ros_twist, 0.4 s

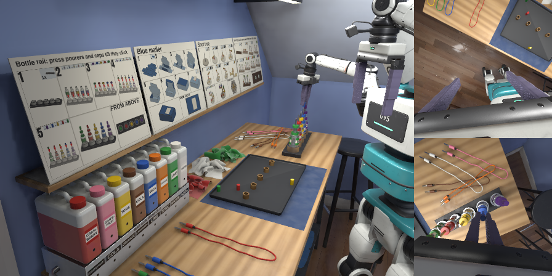R 107 -749 1115, 3 -8 -100, -92 -38 0, 15. L 331 173 1337, 0 0 -100, 0 -100 0, 128. Base. Camera 886 967 1548, -11 -93 -34, -99 12 0

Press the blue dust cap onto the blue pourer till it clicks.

right_twist: {linear: {x: -0.001, y: 0.001, z: -0.041}, angular: {x: 0.00, y: 0.00, z: 0.00}}
right_gripper: {position: 0.008}
left_twist: {linear: {x: 0.000, y: 0.000, z: 0.000}, angular: {x: 0.00, y: 0.00, z: 0.00}}
left_gripper: {position: 0.128}
cmd_vel: {linear: {x: 0.000, y: 0.000}, angular: {z: 0.000}}
